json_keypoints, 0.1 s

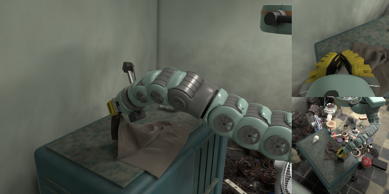R 615 -466 143, 12 -82 -55, -99 -14 0, 2. Camera 867 181 427, -44 -83 -34, -88 47 0
{"arm": {"points": [600.9, -366.7, 209.8, 625.8, -464.1, 143.3, 604.3, -467.1, 143.3]}}

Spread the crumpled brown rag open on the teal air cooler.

{"arm": {"points": [605.3, -356.9, 211.6, 621.6, -452.9, 140.5, 596.6, -453.9, 140.4]}}
